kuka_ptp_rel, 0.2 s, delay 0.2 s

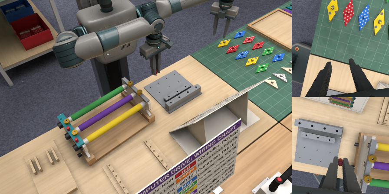R joints 119 12 -90 101 -61 90 80, 483 41 1087, 1 1 -100, 15 -99 0, 12. L joints 121 83 -89 117 110 -116 -21, 397 499 1059, 0 0 -100, 87 50 0, 45. Torso joints 601. Base. Camera 1224 -378 1902, -58 28 -76, 49 87 -6

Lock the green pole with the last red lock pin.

R: PTP_REL {A1 0.27, A2 5.58, A3 -0.46, A4 3.76, A5 0.07, A6 0.55, A7 -1.80}
R: GRIP(0.0)
L: PTP_REL {A1 -0.13, A2 0.13, A3 -0.09, A4 0.10, A5 -0.14, A6 0.18, A7 -0.10}
SET_torso({t1 1.5})
